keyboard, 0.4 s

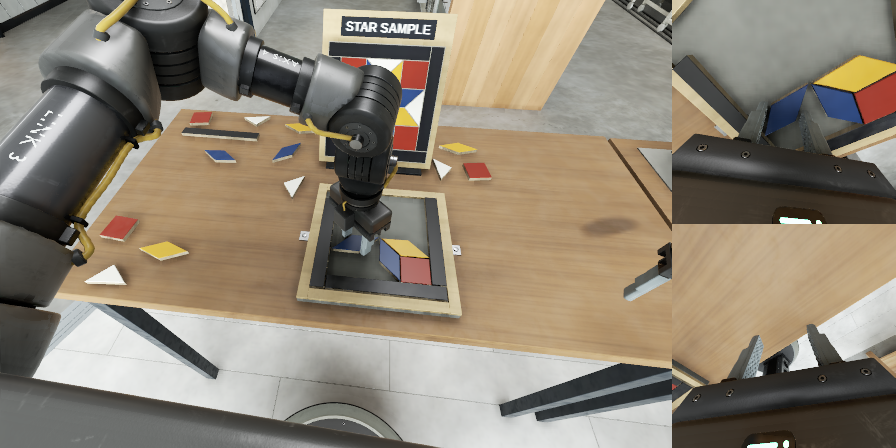R 492 436 188, -1 100 0, 86 0 -52, 62. L 40 489 344, 0 100 0, 62 0 -78, 45. Base. Head 8 52. Camera 521, 0 79 62, 100 0 0

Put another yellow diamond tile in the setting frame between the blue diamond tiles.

L> a8 r26 s1
